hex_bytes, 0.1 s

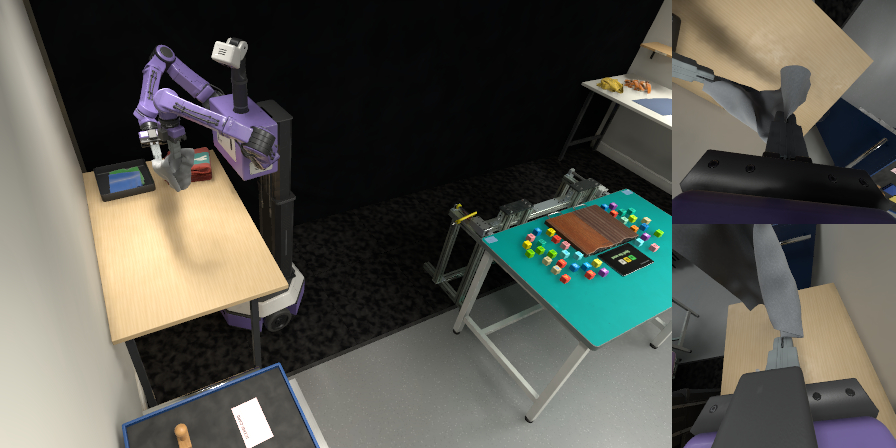R -625 1032 1521, 35 60 -72, -90 0 -44, 2. L -512 923 1406, 0 100 0, 78 0 -63, 3. Base. Camera 2219, 5 65 76, 100 -8 0

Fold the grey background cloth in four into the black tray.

7F67F77A97FF72E7F7FFF7E18188577FE8017DFF1C800800800
